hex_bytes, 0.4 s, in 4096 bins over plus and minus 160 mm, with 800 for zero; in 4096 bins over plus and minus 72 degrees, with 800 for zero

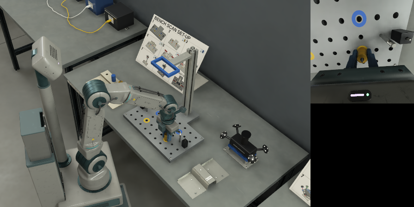R 78 1465 1245, 0 100 0, 62 0 -78, 24. Base. Camera 1504, 1 70 71, 100 -2 0

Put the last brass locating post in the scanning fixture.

8017FF7DD8008008008AD800800800
